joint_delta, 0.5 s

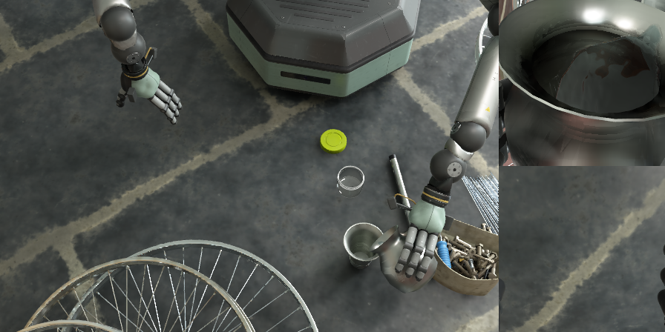R joints 86 55 -102 94 -75 -3 38, 520 -354 225, 0 0 -100, 0 100 0, 126, tips 0 -75 145, 23 74 147, 0 74 147, -23 74 147. L joints 41 44 -57 66 -15 -12 74, 768 339 171, 79 -18 -58, -60 -3 -80, 111, tips 0 68 144, 23 -54 147, 0 -61 147, -23 -57 147. Torso joints 119. Camera 1377 206 1587, -47 -17 -86, -25 97 -6

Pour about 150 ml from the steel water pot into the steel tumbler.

R499500500500501499500500 L493505492520528479482485t500466502i500515501m500514501r500516501 T501
